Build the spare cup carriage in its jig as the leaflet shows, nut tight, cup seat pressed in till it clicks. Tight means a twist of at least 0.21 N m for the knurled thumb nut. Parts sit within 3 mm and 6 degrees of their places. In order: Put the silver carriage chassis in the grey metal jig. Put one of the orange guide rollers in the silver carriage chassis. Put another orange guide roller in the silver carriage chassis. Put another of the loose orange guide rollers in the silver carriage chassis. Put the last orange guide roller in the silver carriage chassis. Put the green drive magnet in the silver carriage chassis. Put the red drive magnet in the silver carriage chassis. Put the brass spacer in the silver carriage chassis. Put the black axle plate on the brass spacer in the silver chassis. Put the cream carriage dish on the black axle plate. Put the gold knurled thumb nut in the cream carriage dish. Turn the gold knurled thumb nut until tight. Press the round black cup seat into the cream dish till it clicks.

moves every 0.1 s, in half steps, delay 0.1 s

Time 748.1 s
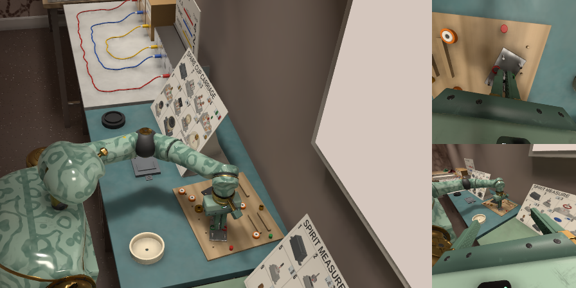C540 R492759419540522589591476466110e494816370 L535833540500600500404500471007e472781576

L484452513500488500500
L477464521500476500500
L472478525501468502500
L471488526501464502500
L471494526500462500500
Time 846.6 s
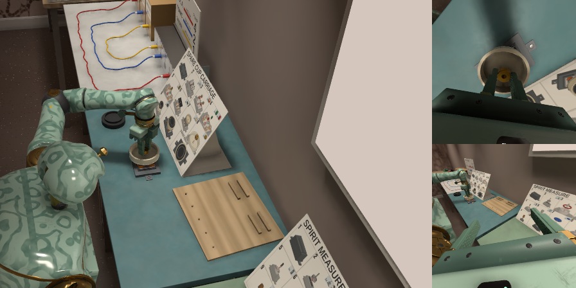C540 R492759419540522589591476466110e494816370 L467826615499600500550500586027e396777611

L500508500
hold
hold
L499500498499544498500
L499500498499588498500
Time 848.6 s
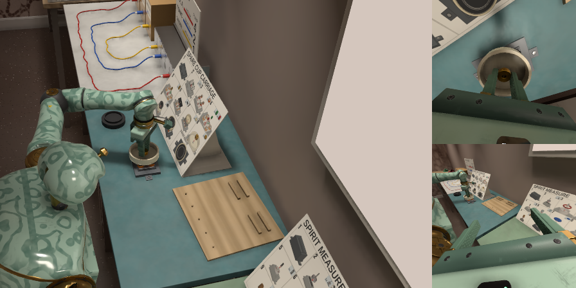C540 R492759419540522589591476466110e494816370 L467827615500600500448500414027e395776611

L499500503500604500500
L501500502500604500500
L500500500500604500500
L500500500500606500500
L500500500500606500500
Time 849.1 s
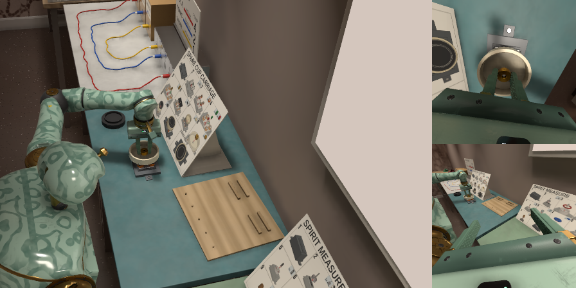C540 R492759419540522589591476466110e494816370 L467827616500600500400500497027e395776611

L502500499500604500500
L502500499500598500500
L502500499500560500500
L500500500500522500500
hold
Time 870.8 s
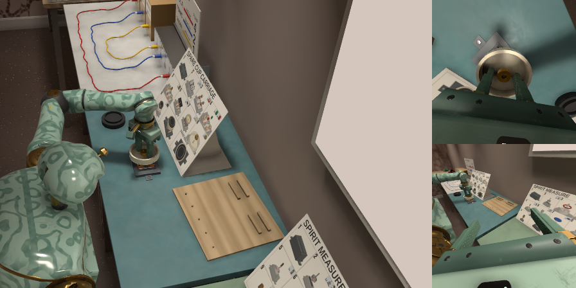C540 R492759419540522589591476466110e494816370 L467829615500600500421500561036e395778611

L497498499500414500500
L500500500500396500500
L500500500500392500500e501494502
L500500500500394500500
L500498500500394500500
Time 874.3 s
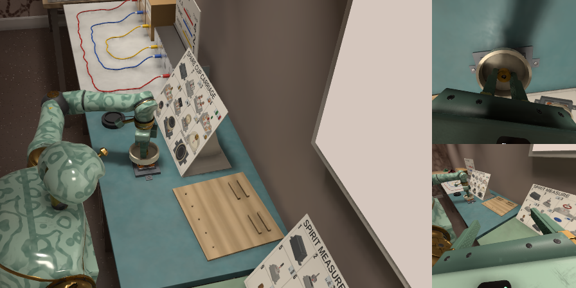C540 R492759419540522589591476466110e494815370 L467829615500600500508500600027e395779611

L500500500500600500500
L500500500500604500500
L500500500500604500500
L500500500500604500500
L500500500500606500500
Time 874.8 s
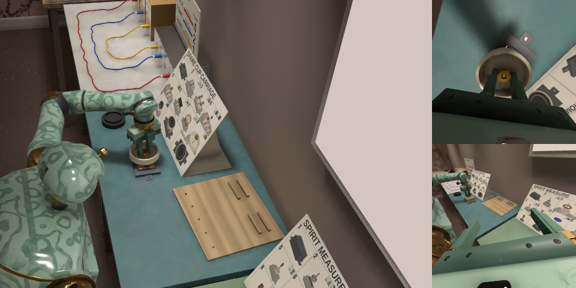C540 R492759419540522589591476466110e494816370 L467829615500600500586500550027e395779611

L500500500500604500500
L500500500500604500500
L500500500500606500500
L499500498500606500500
L499500498500602500500
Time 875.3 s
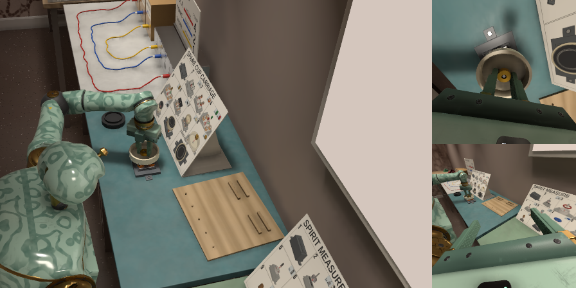C540 R492759419540522589591476466110e494816370 L467829615500600500589500453027e395779611

L499500498500604500500
L500500500500602500500
L500500500500604500500e501492502
L500500500500604500500
L500500500500604500500
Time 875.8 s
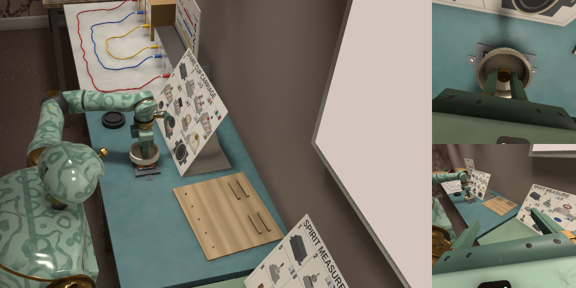C540 R492759419540522589591476466110e494816370 L467829615500600500509500400027e395778611

L499500498500604500500
L499500498500606500500
L500500500500604500500
L500500500500604500500
L500500500500604500500
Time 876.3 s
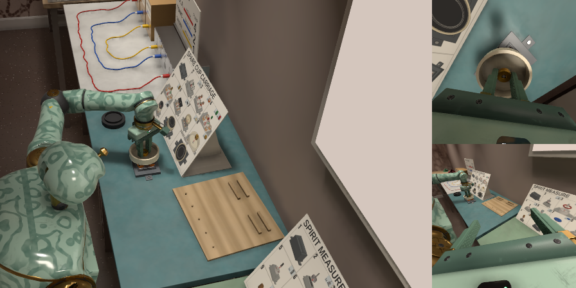C540 R492759419540522589591476466110e494815370 L467829615500600500421500438027e395778611

L500500500500606500500
L499500498500598500500
L499500498500560500500
L500500500500522500500
hold
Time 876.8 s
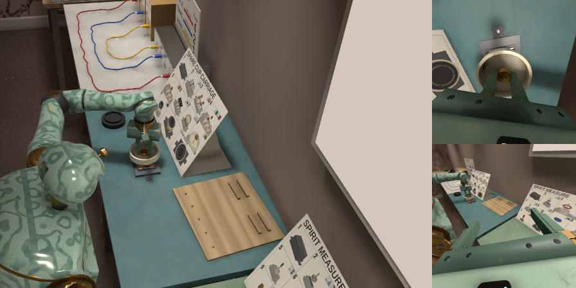C540 R492759419540522589591476466110e494815370 L467829615500600500401500510027e395778611

hold
L500498500500518500500
L498498501500532500500
L500500500500522500500
hold
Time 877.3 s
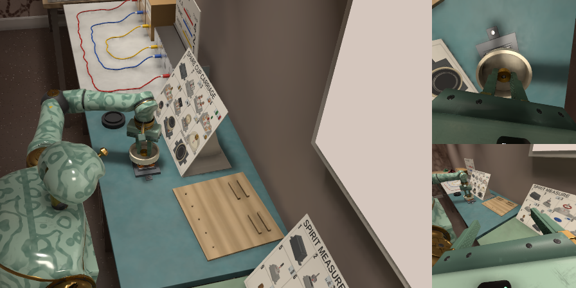C540 R492759419540522589591476466110e494815370 L467829615500600500403500524027e395778611

L499500498500504500500
hold
L499500498500504500514
L499500498500502500510
L500498500500502500500
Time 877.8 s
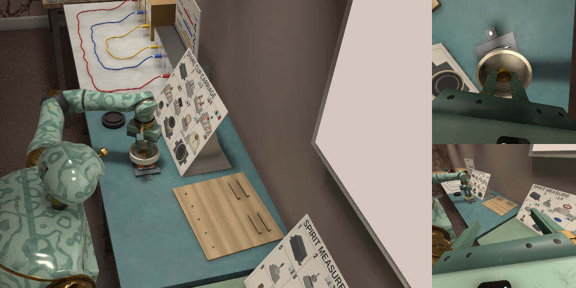C540 R492759419540522589591476466110e494815370 L467829615500600500403500526040e395778611

hold
L498496501
L497478499
L496458502500498500500
L489448514500492500500
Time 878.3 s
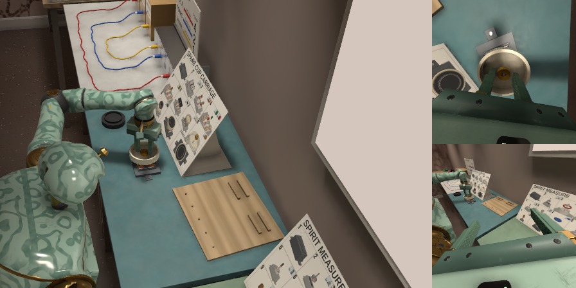C540 R492759419540522589591476466110e494815370 L466824615500600500403500526036e395777611

L481452530500484500540
L476472537500476500540
L472494539500468500535
L473504540500464500500
L473506540500464500500
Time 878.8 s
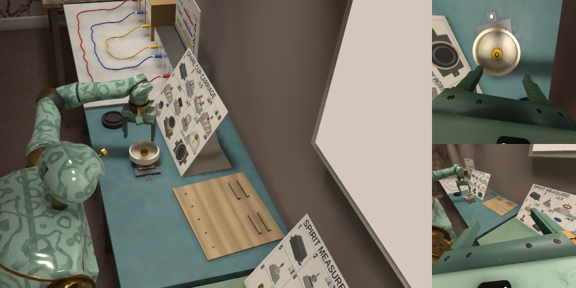C540 R492759419540522589591476466110e494816370 L460818625500600500400500501086e391776610

L472506539501466502500
L472506539501466502500
L473506540502464499500
L473506540502464499500
L472506539500466500500
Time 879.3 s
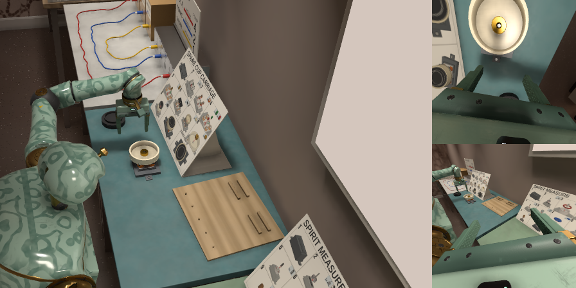C540 R492759419540522589591476466110e494815370 L453820636500600500405500468086e387776610

L472506539500466500500
L473506540500464500500
L473506540500464500500
L473506540502466499500
L473506540503466501500
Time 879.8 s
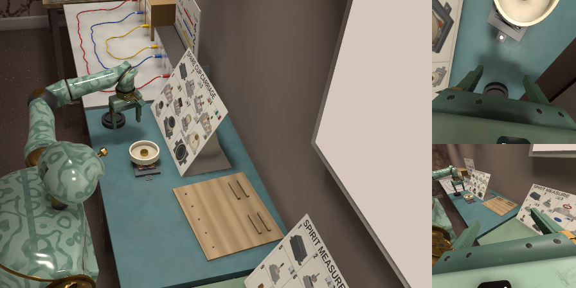C540 R492759419540522589591476466110e494815370 L445822647500600500421500438086e385776609

L472506539501464502500
L472506539500466500500
L473506540502466499500
L473506540502464499500
L473506540500466500500
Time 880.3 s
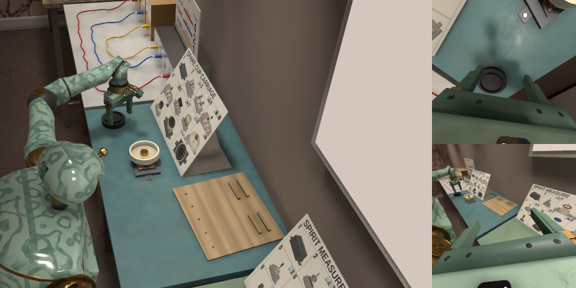C540 R492759419540522589591476466110e494815370 L437824659500600500447500415086e385776609

L475506540500466500500
L474506538501466502500
L475506535503468501500
L480504528502476499500
L488502520500484500500
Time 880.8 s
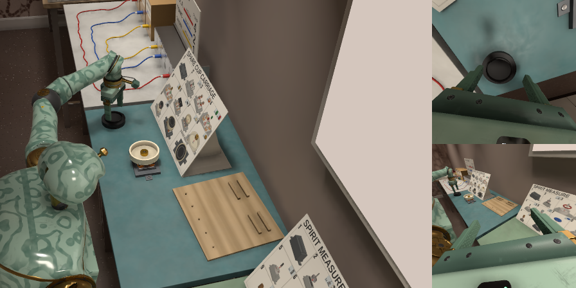C540 R492759419540522589591476466110e494815370 L431826668500600500474500403086e389777610

L494500510
hold
hold
L500512500
L501526502
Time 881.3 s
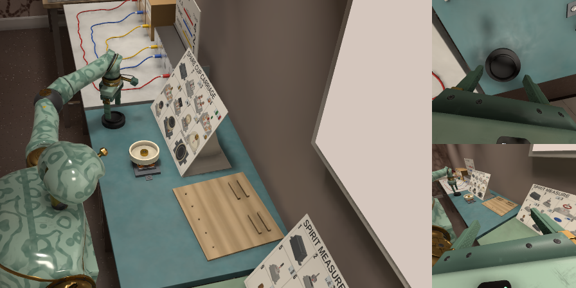C540 R492759419540522589591476466110e494815370 L430827670500600500477500403086e390777610

L499528503500498500500
L498524501
L499522498
L499518498
L500510500
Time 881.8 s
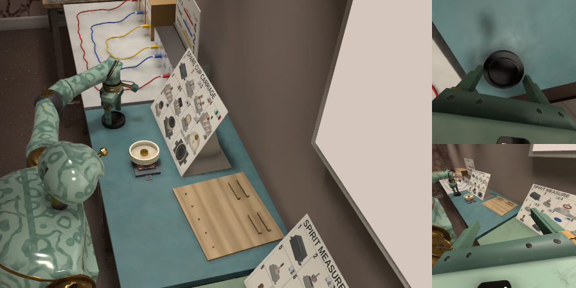C540 R492759419540522589591476466110e494815370 L430834670500600500478500402086e390778610

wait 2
L499500498500500500460
L499500498500500500460
L500498500500500500460
hold
L500498500500500500460
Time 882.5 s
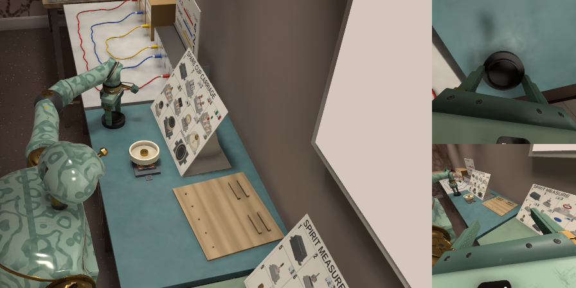C540 R492759419540522589591476466110e494815370 L430834670500600500478500402069e390778610

L498500501500500500490
L497500499500500500490
L499500498500500500490
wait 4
L500476500
L500448500
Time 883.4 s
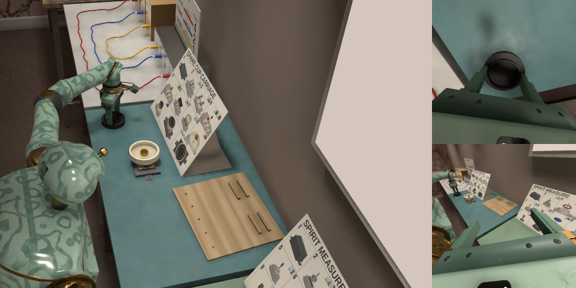C540 R492759419540522589591476466110e494816370 L430834670500600500478500402069e390778610

L502422495
L508410485
L525432456501492502500
L543464426501484502500
L551486411500480500500
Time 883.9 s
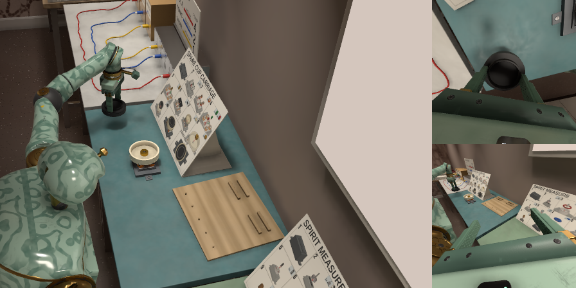C540 R492759420540522589591476466110e494815370 L434815663500600501483501402069e387775610

L553498406497478499500
L552504404497476499500
L555506405497476499500
L557506404498476501500
L555506405498478501500
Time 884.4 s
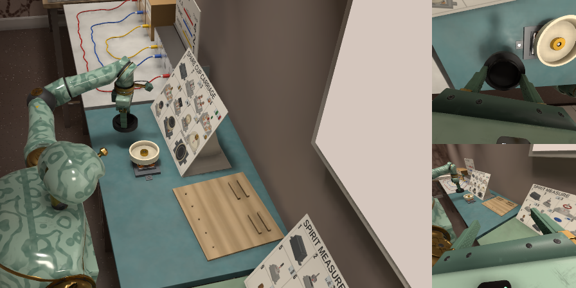C540 R492759419540522589591476466110e494815370 L450815638500600501504501400068e386775609

L553506406499478498500
L550504412499480498500
L539502431497484499500
L527502452497488499500
L514502475
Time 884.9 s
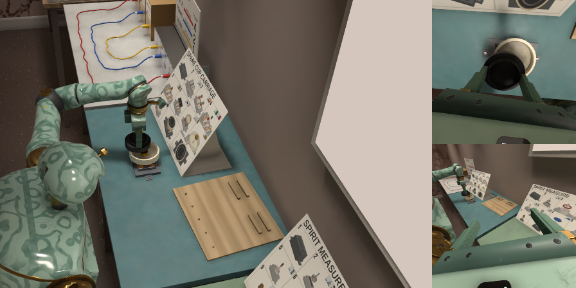C540 R492759419540522589591476466110e494815370 L463816617500600500522500403069e393777611

hold
hold
hold
L510502502
L521504503e522496504
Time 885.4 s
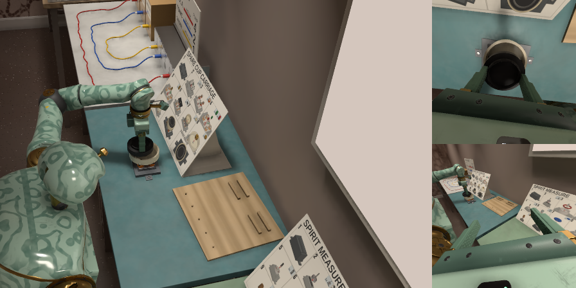C540 R492759419540522589591476466110e494815370 L465817615500600500523500403069e394777611

L517508503
L507512501
L500518500
L500518500
L500520500
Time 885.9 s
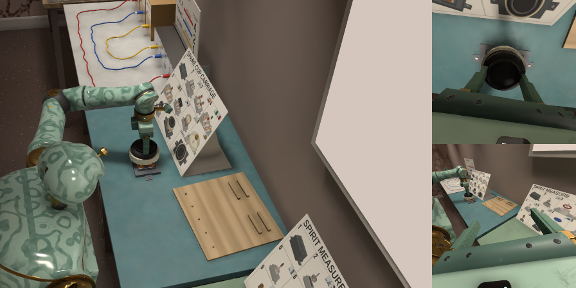C540 R492759419540522589591476466110e494816370 L467821615500600500524500403069e396777611

L497520499
L497516499
L499512498
hold
L499510498
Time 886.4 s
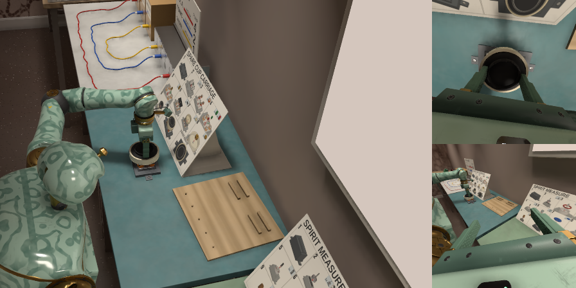C540 R492759419540522589591476466110e494816370 L467824615501600500524500403069e395777611

hold
hold
L499502498
L499496498
L499494498
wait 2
L499498498
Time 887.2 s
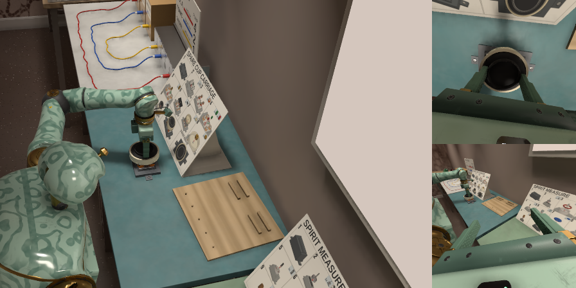C540 R492759420540522589591476466110e494815370 L467824615500600500524500403068e396778611

L499500498500500500514
L499500498500500500512
hold
hold
L500496500
L500476500
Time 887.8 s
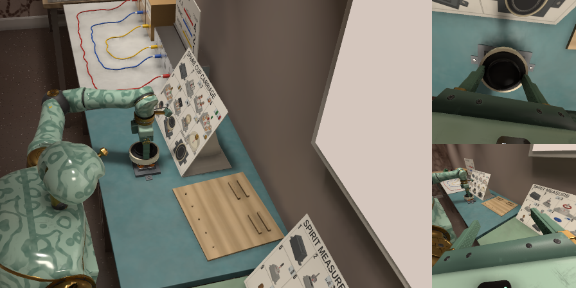C540 R492759419540522589591476466110e494815370 L467824615500600500524500403080e396778611

L497454499
L495438494501496497500
L491432487501490493500
L489442483504482487500
L488462481508476480500
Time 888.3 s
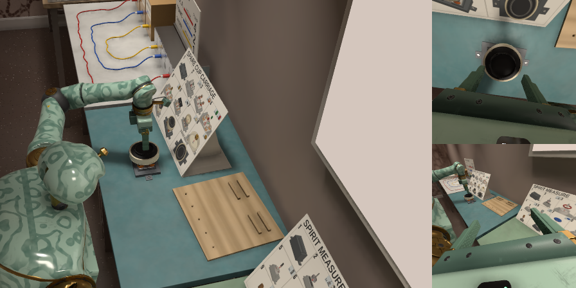C540 R492759419540522589591476466110e494815370 L466809613505600501529500404080e394775611

L486470480509474478500
L485472479510474479500
L484472477510472479500
L485472479512472478500
L483474480512474480500
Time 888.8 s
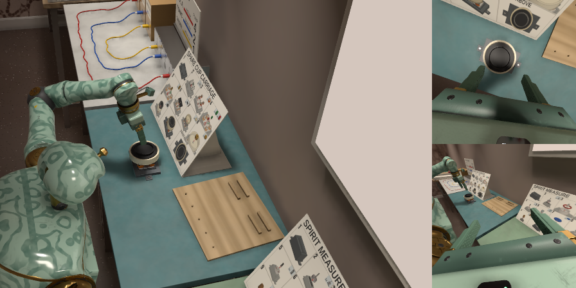C540 R492759419540522589591476466110e494816370 L462801607523596515553500415080e382774608

L484476481512476483500
L488480486509482487500
L493486490507488492500
L496494496503494496500
hold
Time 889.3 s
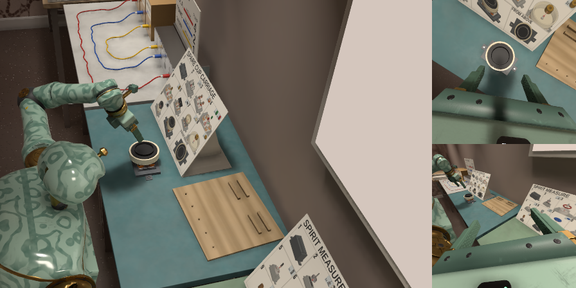C540 R492759419540522589591476466110e494816370 L459796603531591528567500426080e378773607

L500500500500500500500
hold
hold
hold
hold
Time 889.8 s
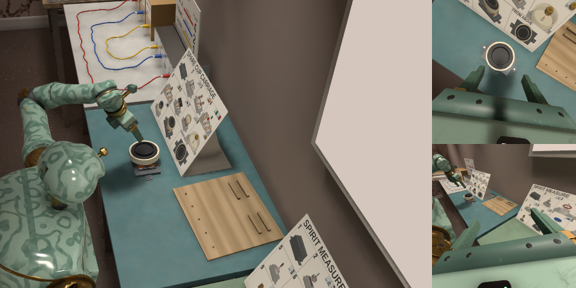C540 R492759419540522589591476466110e494815370 L459796603531591528567500426080e378773607

hold
hold
hold
hold
hold
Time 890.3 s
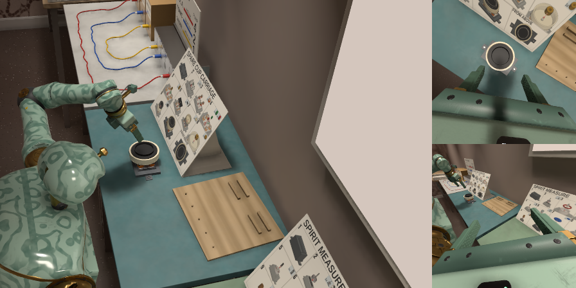C540 R492759419540522589591476466110e494815370 L459796603531591528567500426080e378773607

done
